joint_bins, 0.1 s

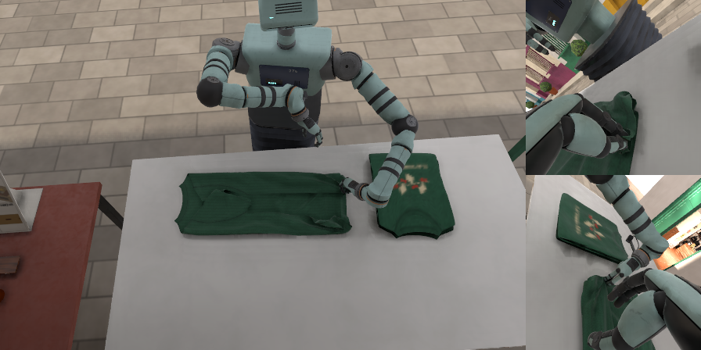R joints 119 26 -89 124 78 -66 102, 310 129 171, 0 1 -100, 58 82 0, 45, tips 13 10 104, 18 68 105, 4 68 105. L joints 52 61 -47 79 156 -119 -67, 441 286 28, -9 -11 -99, 65 75 -14, 0, tips 13 -36 104, 19 -41 105, 4 -42 105. Torso joints 215. Base. Camera 1114 91 1284, -49 -10 -87, -13 99 -4

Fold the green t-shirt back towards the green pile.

128 128 128 128 128 128 128 143 128 128 128 128 128 128 128 128 128 127 128 128 129 127 129 128 0 128 128 128 128 128 128 128 128 128 128 128 128 128
